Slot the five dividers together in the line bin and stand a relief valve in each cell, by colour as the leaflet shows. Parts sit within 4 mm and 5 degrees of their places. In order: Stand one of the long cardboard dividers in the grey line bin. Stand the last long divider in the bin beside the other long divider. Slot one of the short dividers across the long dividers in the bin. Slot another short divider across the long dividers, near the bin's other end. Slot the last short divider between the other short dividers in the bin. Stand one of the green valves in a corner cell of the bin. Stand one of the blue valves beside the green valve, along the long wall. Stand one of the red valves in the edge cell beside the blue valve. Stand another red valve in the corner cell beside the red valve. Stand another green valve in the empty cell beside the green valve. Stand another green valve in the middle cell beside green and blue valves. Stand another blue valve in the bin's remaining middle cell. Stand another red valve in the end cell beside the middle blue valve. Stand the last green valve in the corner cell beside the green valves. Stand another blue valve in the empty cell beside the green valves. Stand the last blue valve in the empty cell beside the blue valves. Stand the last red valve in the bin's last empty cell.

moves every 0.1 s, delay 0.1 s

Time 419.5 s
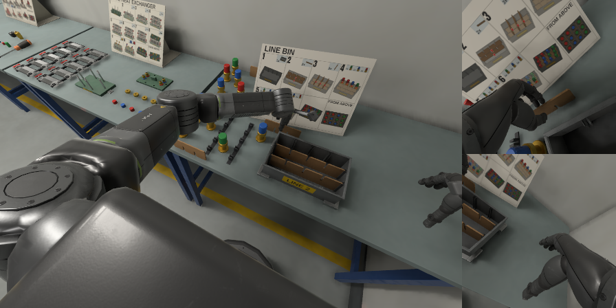C555 R621610289500600500547500588096t515488623i521606624m504606625r487607622l472604602e627556190 L552641381500600500454500411019t515470625i524436626m507436625r490460566l479461559e464580337 E528556

hold
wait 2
Lt500494500i500507500m499506500
hold
Lt500494500i500507500m500506500
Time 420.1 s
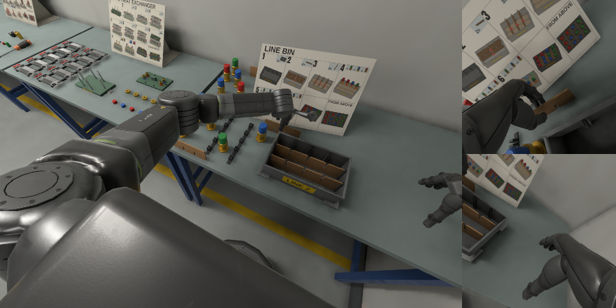C555 R621610289500600500547500588096t515488623i521606624m504606625r487607622l472604602e627556190 L552641381500600500454500411010t515466625i524441626m506441626r490460566l479461559e464580337 E528556

Lt500495500i500507500m500506500
Lt500495500i500507500m500506500
Lt500495500m500506500
L499495499t501496498i499504498m500501499
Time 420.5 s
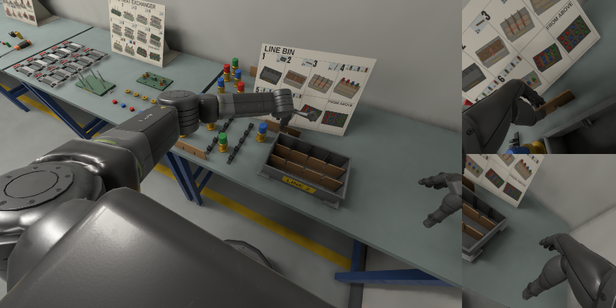C555 R621610289500600500547500588096t515488623i521606624m504606625r487607622l472604602e627556190 L552641381501600500454500411001t515463626i525448626m506447626r490460566l479461559e464580337 E528556

L499489499t501491497i499504498m500501498r500500497l500499498
L499478499500503500500t501491497i499502499l501500497
L499466499500508500500t502492498m500503498r500500497l501500497
L501456496500515500500i500499500r500500497l501500498
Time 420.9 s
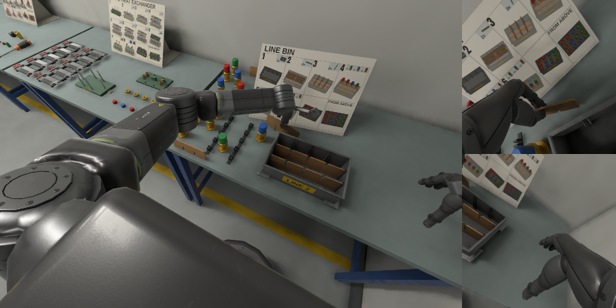C555 R621610289500600500547500588096t515488623i521606624m504606625r487607622l472604602e627556190 L552634381500600500450500413000t514463625i524450625m507445625r490460563l479461557e463576338 E528556

L503450492500523500500e488475510
L507453484500529500500r500499498l500499498e490474509
L511461477500531500500
L516476468499531500500
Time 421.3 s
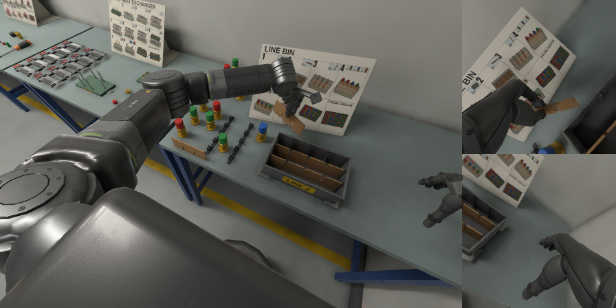C555 R621611289500600500547500588096t515488623i521606624m504606625r487607622l472604602e628556190 L555617376500600501423500436000t514463625i524450626m507445625r490459560l479460554e459568342 E528556

L520487461499531500500r500499498
L523495455500531500500
L524497453500531500500
L524499452500531500500
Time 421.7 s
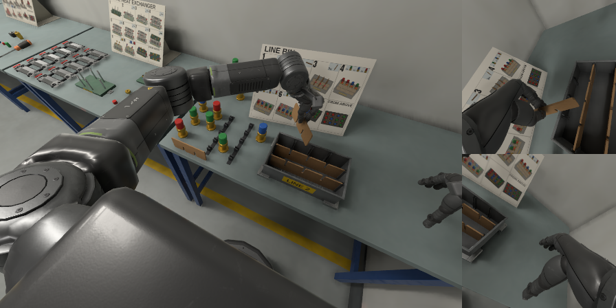C555 R621611289500600500547500588096t515488623i521606624m504606625r487607622l472604602e627556190 L564614359500600500404500473000t514463625i524450626m507445625r490458559l479460554e463568341 E528556

L524499453499531500500
L524500452499531500500t503492497
L523499452500531500500
L521500455500529500500e529500491
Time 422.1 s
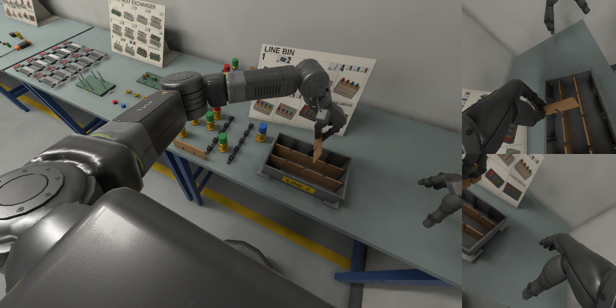C555 R621611289500600500547500588096t515488623i521606624m504606625r487607622l472604602e627556190 L573614340499600500401499515000t514463625i524450626m507445625r490458559l479460554e473569338 E528556

L519501460500527500500
L514504470500522499500
L508507481499514499500
L502509492499507500500
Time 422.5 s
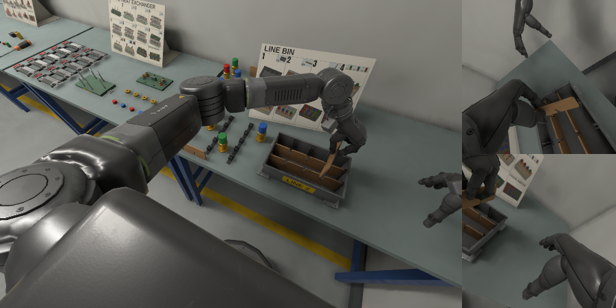C555 R620610289500600500547500588096t515488623i521606624m504606625r487607622l472604602e627556191 L579616328500600500410500544000t514463624i524450626m507446625r490458559l479460554e482570335 E528556

L499509498
L498507499
hold
hold
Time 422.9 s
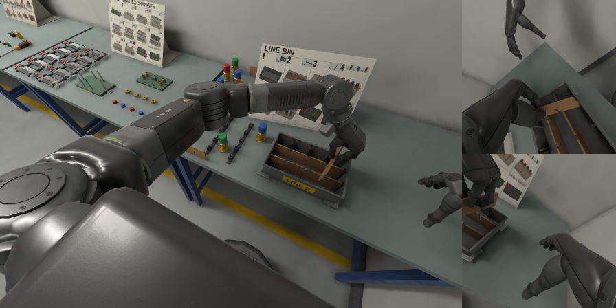C555 R620610289500600500547500588096t515488623i521606624m504606625r487607622l472604602e627556190 L580619327499600500411499546000t514463624i524450626m507446625r490458559l479460554e483572334 E528556

L499499500
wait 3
L499500499500498499500
L499501499499495499500
L499501500499494499500
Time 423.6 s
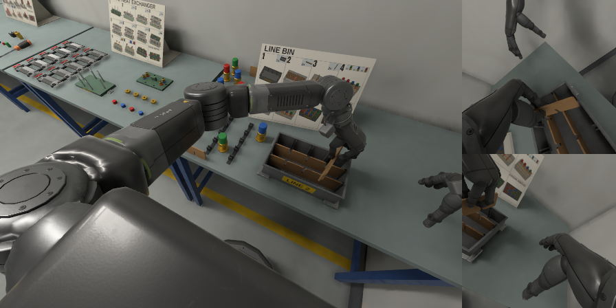C555 R620610289500600500547500588096t515488623i521606624m504606625r487607622l472604602e627556190 L580619327500600499410500544000t514463624i524450626m507446625r490458559l479460554e482572334 E528556

L499500501499494500500
L500501500499494500500
L500501500499494499500
L500501499499494499500
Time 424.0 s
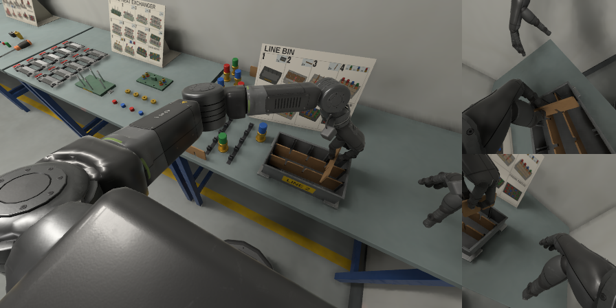C555 R620610289500600500547500588096t515488623i521606624m504606625r487607622l472604602e627556190 L580620328500600498407501536000t514463624i524450626m507446625r490458559l479460554e481573334 E528556

L499501500499494499500
L499501500499494499500
L499501500499494499500
hold
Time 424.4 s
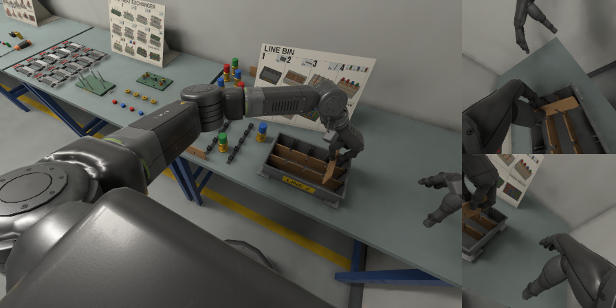C555 R620610289500600500547500588096t515488623i521606624m504606625r487607622l472604602e627556190 L581621328502600496404503529000t514463624i524450626m507446625r490458559l479460554e480574334 E528556

hold
L499499499500500500500
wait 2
L498503499499500500500
L498508499499500501500
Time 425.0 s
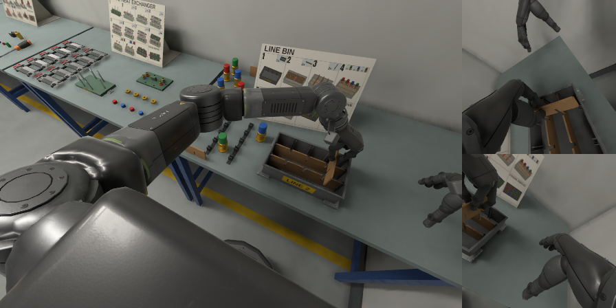C555 R620610289500600500547500588096t515488623i521606624m504606625r487607622l472604602e627556190 L581621328502600496404503526000t514463624i524450626m507446625r490458559l479460554e480574334 E528556

L498511499
L498510500
L498509500
L499509500
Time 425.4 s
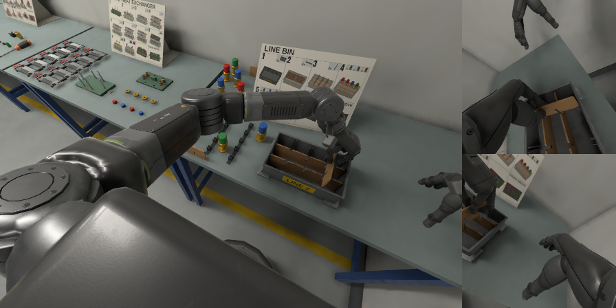C555 R620610289500600500547500588096t515488623i521606624m504606625r487607622l472604602e627556190 L580625327501600495404502526000t514463624i524450626m507446625r490458559l479460554e480576333 E528556

L499506499
hold
hold
hold
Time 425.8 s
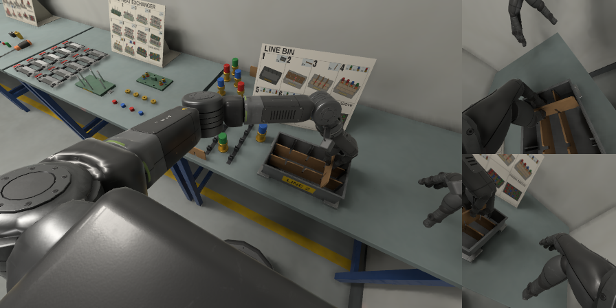C555 R620610289500600500547500588096t515488623i521606624m504606625r487607622l472604602e627556190 L581628327501600495404502526000t514463624i524450626m507446625r490458559l479460554e480577333 E528556

hold
L498508501500501499500
L498518501
L499525500
L499525499e503510494
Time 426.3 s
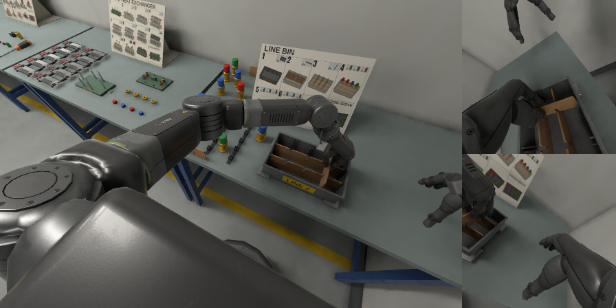C555 R620610289500600500547500588096t515488623i521606624m504606625r487607622l472604602e627556190 L581634328501600495404503527000t514463624i524450626m507446625r490458559l479460554e480581331 E528556

L499521499e503507495
L498515499
hold
L499501500
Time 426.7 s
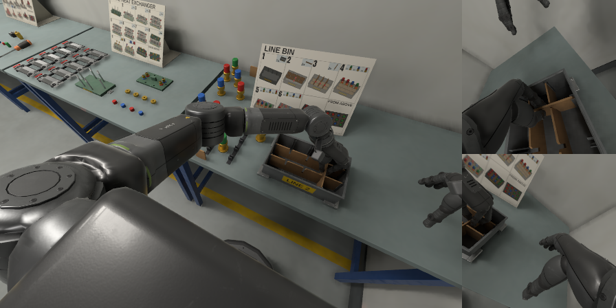C555 R620610289500600500547500588096t515488623i521606624m504606625r487607622l472604602e627556190 L580640327501600495404503527000t514463624i524450626m507446625r490458559l479460554e481583330 E528556

hold
L499499500
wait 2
Lt502496499m500502499
Lt499500500m500501500
Lt500501500i500499500m500499500
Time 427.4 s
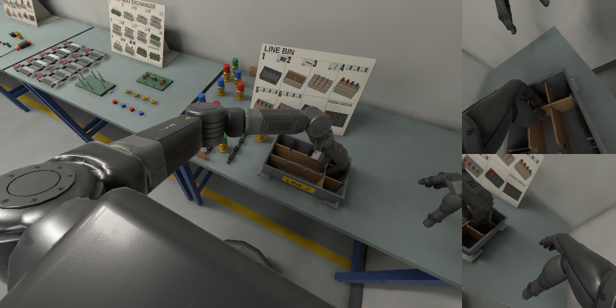C555 R620610289500600500547500588096t515488623i521606624m504606625r487607622l472604602e627556190 L581640328501600495404503527001t514463624i524450626m507446625r490458559l479460554e481583330 E528556

Lt500501500i500497501m500498500
L498498500t501502500i501493502m500497500
L498497500t501502500i500495501m500496500
L499492500t501507500i499491500m500492500r500500502l500500502
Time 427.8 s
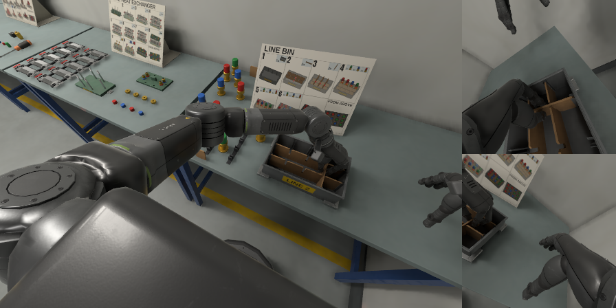C555 R620610289500600500547500588096t515488623i521606624m504606625r487607622l472604602e627556190 L580640328501600495404503527007t514466625i524445627m507442625r490458559l479460554e481583330 E528556

L498487500t500505500i500490500m500494500l500502503
L491479501499498500500t500502500i501490500
L480475504499496500500i500497499r500500502l501501503
L464478509499492500500
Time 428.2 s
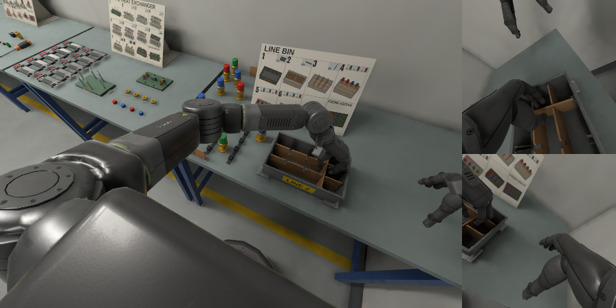C555 R620610289500600500547500588096t515488623i521606624m504606625r487607622l472604602e627556190 L577633328501600494403503525019t515470625i524435626m507436625r490459561l479462557e476580333 E528556

L450484512500489500500i500501499r499500502
L442488514499488501500r499500502l500500501e440493515
L440489513499488501500e440491511
L441490514499488501500r500500502l500499501e441490506
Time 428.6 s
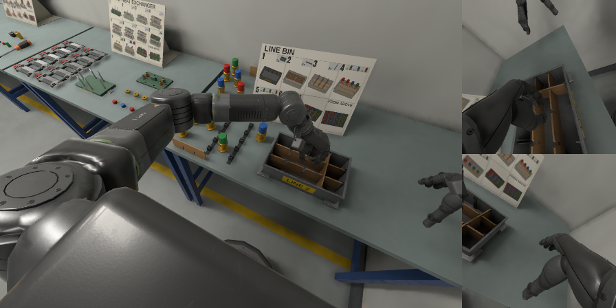C555 R620610289500600500547500589096t515488623i521606624m504606625r487607622l472604602e628556190 L557628334502600494400503509018t515470625i524437625m507436625r490459564l479462559e455578339 E528556

L442491513499487501500
L443491514499487501500r500501501
L441492513499487500500r500501501
L441494512499487500500
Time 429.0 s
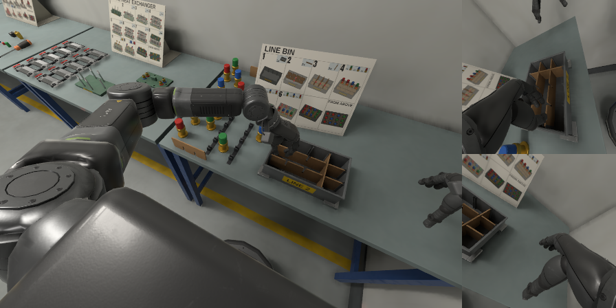C555 R621611289500600500547500588096t515488623i521606624m504606625r487607622l472604602e627556190 L535625339503600494400502491018t515470625i524436625m507436625r490459565l479461560e431575338 E528556

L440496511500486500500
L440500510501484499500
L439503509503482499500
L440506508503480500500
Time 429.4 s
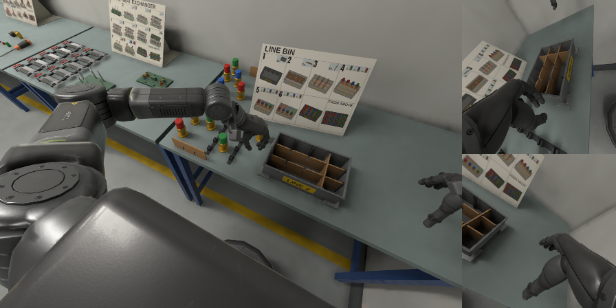C555 R621610289500600500547500588096t515488623i521606624m504606625r487607622l472604602e628556190 L512625344505600496405504470018t515470625i524436625m507436625r490460566l479461560e408570329 E528556

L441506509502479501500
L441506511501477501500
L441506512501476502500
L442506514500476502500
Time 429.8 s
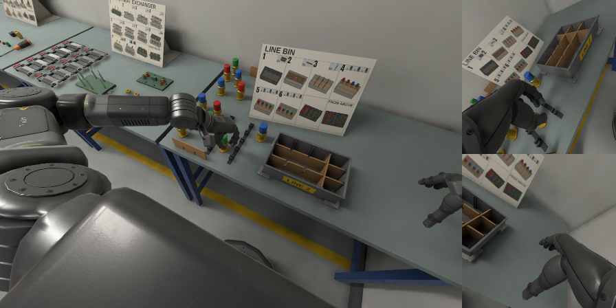C555 R621610289500600500547500588096t515488623i521606624m504606625r487607622l472604602e628556190 L489627348505600500418504443018t515470625i524436625m507436625r490460566l479461560e391563317 E528556

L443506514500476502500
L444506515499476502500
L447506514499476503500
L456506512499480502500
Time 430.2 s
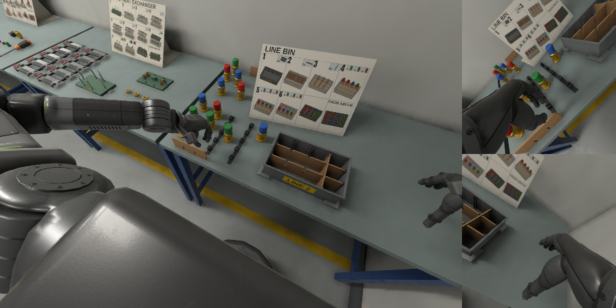C555 R621610289500600500547500588096t515488623i521606624m504606625r487607622l472604602e628556190 L467630354502600500441502419018t515470625i524436625m507436625r490460566l479461560e382553308 E528556

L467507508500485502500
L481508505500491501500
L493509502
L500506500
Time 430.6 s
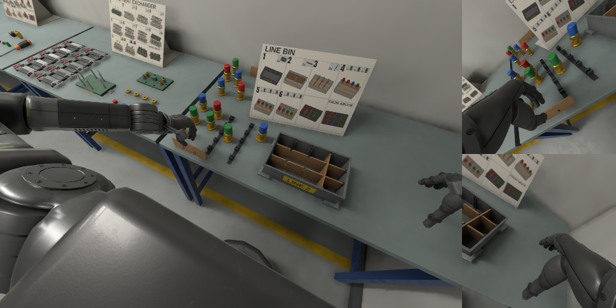C555 R621610289500600500547500588096t515488623i521606624m504606625r487607622l472604602e628556190 L458633356501600500453501412018t515470625i524436625m507436625r490460566l479461560e381551305 E528556

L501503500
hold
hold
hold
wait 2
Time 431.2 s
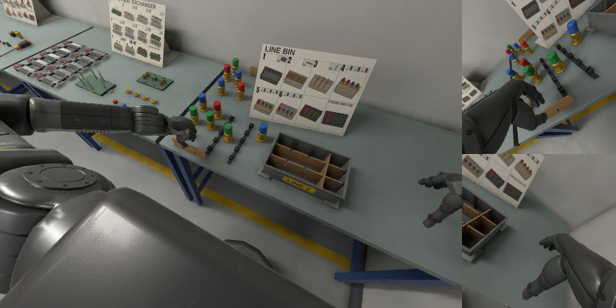C555 R621610289500600500547500588096t515488623i521606624m504606625r487607622l472604602e628556190 L458634356501600500453501412018t515470625i524436625m507436625r490460566l479461560e381551306 E528556

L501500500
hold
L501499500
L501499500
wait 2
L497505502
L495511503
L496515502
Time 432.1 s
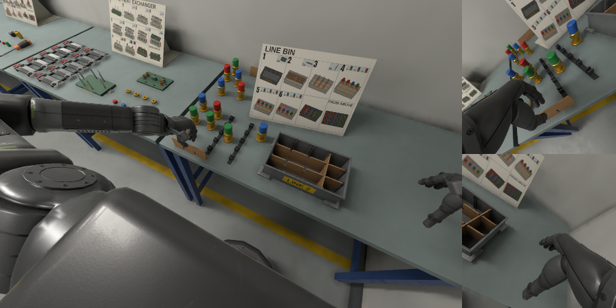C555 R621610289500600500547500588096t515488623i521606624m504606625r487607622l472604602e628556190 L457635357500600500453500412018t515470625i524436625m507436625r490460566l479461560e381552306 E528556

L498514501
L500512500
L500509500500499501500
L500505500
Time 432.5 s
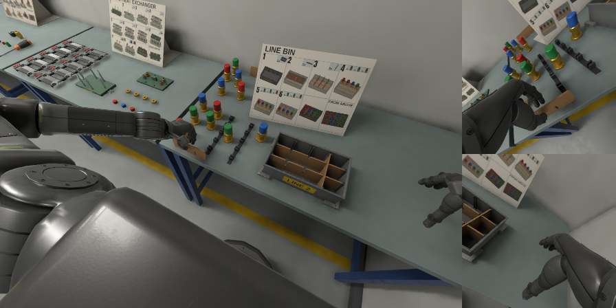C555 R621610289500600500547500588096t515488623i521606624m504606625r487607622l472604602e628556190 L457641357500600500453500412018t515470625i524436625m507436625r490460566l479461560e382554307 E528556

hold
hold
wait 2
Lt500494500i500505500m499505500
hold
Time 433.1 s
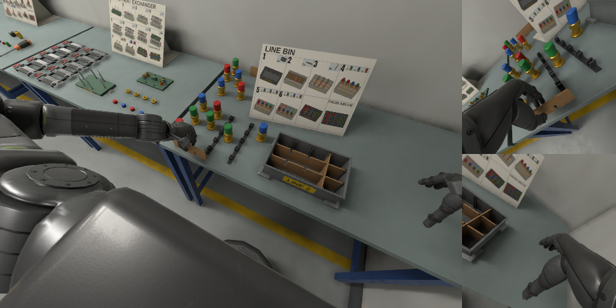C555 R621610289500600500547500588096t515488623i521606624m504606625r487607622l472604602e628556190 L456642357500600500454500411016t515469625i524437626m507438625r490460566l479461560e382555307 E528556

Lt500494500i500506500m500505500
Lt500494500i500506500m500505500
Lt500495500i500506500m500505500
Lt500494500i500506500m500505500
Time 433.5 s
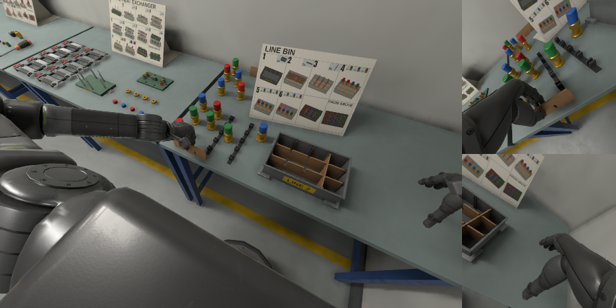C555 R621610289500600500547500588096t515488623i521606624m504606625r487607622l472604602e628556190 L456642357500600500454500411002t515462625i524445626m506444626r490460566l479461560e382555307 E528556

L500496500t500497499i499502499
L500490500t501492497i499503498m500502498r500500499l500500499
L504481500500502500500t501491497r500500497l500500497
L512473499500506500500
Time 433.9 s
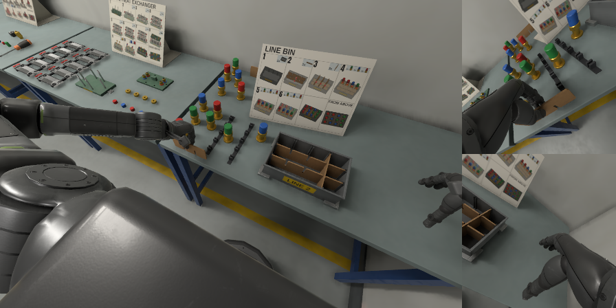C555 R621610289500600500547500588096t515488623i521606624m504606625r487607622l472604602e628556190 L457638357500600500453500412000t515461625i524445625m506445625r490460564l478461558e382553307 E528556

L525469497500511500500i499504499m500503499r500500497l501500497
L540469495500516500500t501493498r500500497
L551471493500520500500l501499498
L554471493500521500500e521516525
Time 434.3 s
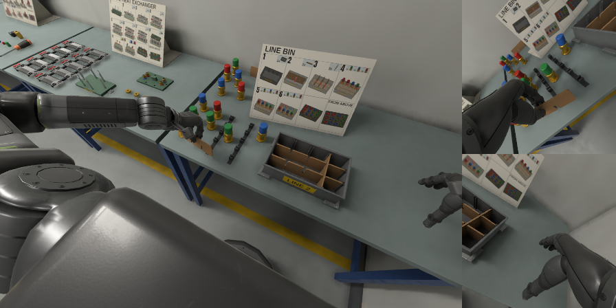C555 R621610289500600500547500588096t515488623i521606624m504606625r487607622l472604602e628556191 L471627355500600500437500422000t515460625i524445626m507444626r490460561l479460555e384556310 E528556

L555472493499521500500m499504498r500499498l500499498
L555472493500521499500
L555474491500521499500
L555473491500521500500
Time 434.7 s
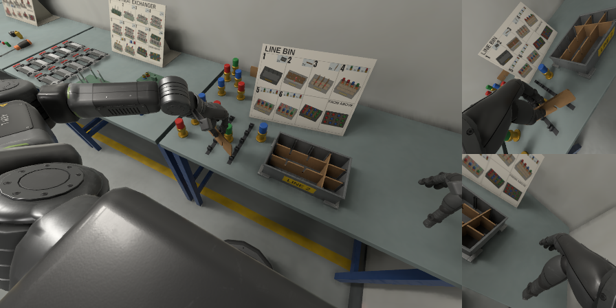C555 R621610289500600500547500588096t515488623i521606624m504606625r487607622l472604602e628556190 L492616352500600500417500444000t515460625i524445626m506445625r490459559l479459553e395562321 E528556

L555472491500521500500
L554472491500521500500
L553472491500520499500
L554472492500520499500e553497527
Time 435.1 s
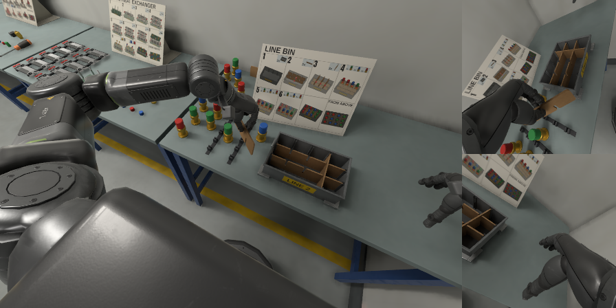C555 R621610289500600500547500588096t515488623i521606624m504606625r487607622l472604602e628556190 L513605348500600500405500469000t515460625i524445626m506445625r490459559l479459553e413566333 E528556

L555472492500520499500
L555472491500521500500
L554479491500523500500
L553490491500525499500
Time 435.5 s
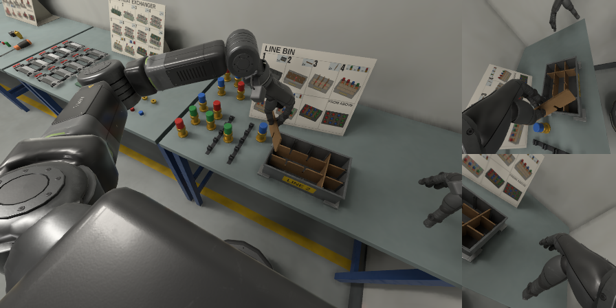C555 R621610289500600500547500588096t515488623i521606624m504606625r487607622l472604602e628556190 L535595345500600500400500498000t515460625i524445626m506445625r490459559l479459553e435563342 E528556

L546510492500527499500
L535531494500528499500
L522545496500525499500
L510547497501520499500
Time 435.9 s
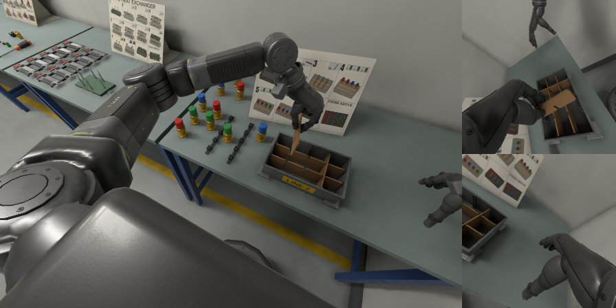C555 R621610289500600500547500588096t515488623i521606624m504606625r487607622l472604602e627556190 L550605343500600499406500534000t515460625i524445626m506445625r490459559l479459553e453569342 E528556

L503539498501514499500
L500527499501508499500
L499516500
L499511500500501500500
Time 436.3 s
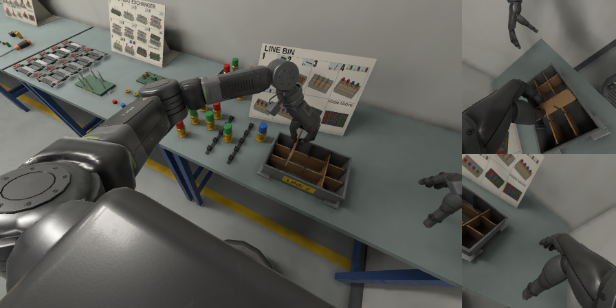C555 R621610289500600500547500588096t515488623i521606624m504606625r487607622l472604602e627556190 L552617342501600500411501546000t515460625i524445626m506445625r490459559l479459553e456575340 E528556

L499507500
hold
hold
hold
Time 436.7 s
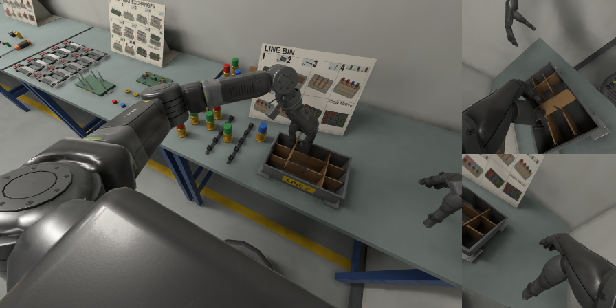C555 R621610289500600500547500588096t515488623i521606624m504606625r487607622l472604602e627556190 L552619342500600500411500546000t515460625i524445626m506445625r490459559l479459553e457576339 E528556

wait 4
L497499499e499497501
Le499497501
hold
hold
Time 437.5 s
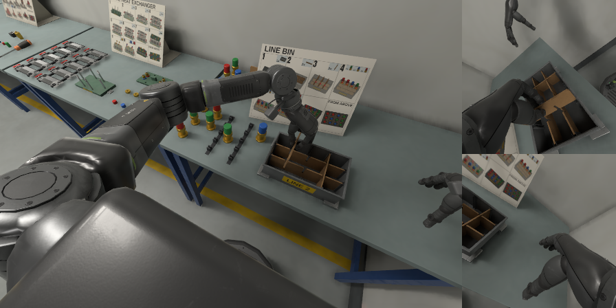C555 R621610289500600500547500588096t515488623i521606624m504606625r487607622l472604602e627556190 L551620342500600500411500546000t515460625i524445626m506445625r490459559l479459553e456576339 E528556

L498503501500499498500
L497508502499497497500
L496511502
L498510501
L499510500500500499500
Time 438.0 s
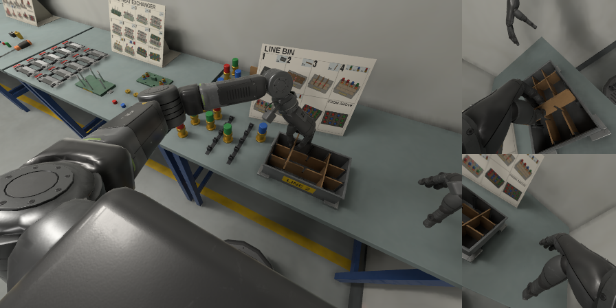C555 R621610289500600500547500588096t515488623i521606624m504606625r487607622l472604602e627556190 L551623343503600499410503544000t515460625i524445626m506445625r490459559l479459553e454578339 E528556

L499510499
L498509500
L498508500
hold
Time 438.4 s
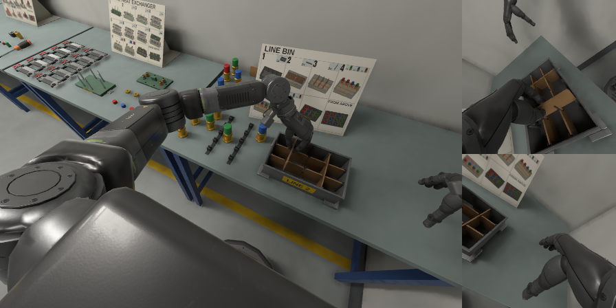C555 R621611289500600500547500588096t515488623i521606624m504606625r487607622l472604602e627556190 L551627343504600499410504544000t515460625i524445626m506445625r490459559l479459553e454580338 E528556

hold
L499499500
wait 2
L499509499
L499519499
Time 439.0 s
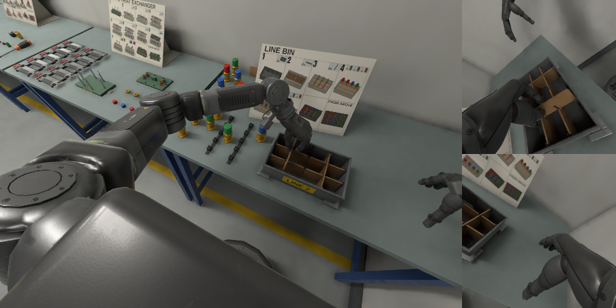C555 R621611289500600500547500588096t515488623i521606624m504606625r487607622l472604602e627556190 L551628343504600499410504544000t515460625i524445626m506445625r490459559l479459553e454581337 E528556

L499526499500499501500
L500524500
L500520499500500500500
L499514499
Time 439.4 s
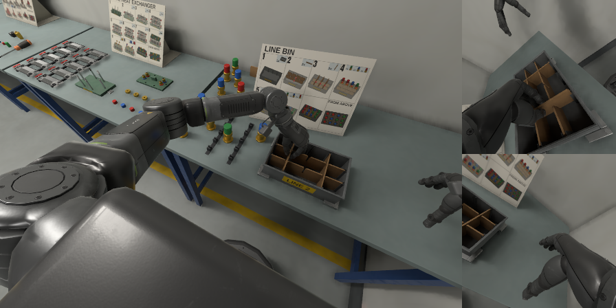C555 R621610289500600500547500588096t515488623i521606624m504606625r487607622l472604602e627556190 L551638343502600499410503543000t515460625i524446626m506445625r490459559l479459553e456585335 E528556

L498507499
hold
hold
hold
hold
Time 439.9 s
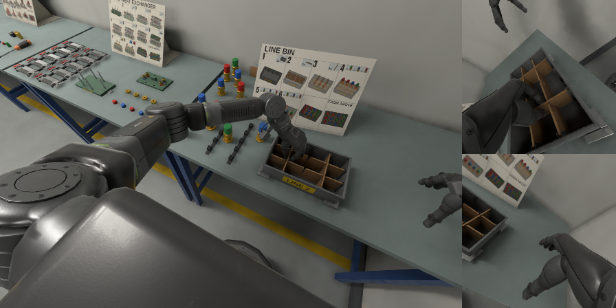C555 R621611289500600500547500588096t515488623i521606624m504606625r487607622l472604602e627556190 L551641343503600499410503544000t515460625i524445626m506445625r490459559l479459553e456586335 E528556

L499500500t500496499i499502500m500501500
Lt499500500i500501500m500501500
Lt500501500i500499500m500499500
Lt500502500i500498500m500498500
L499499500t500502500i500497500m500497500
L499497500t500503500i500497500m500497500
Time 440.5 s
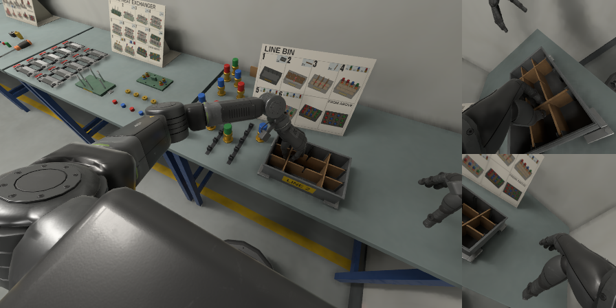C555 R621611289500600500547500588096t515488623i521606624m504606625r487607622l472604602e627556190 L551641343503600499410503544005t514463625i524443626m506443626r490459559l479459553e456586335 E528556

L499492500t500506500i500494500m500494500r500500502l500500502
L498486500t501505499i500495499m500496499r500502503l500501504e497492504
L496477500500498500500i500497499m500498500r500502503e493487507
L491468501500496500500r500501503l501502503
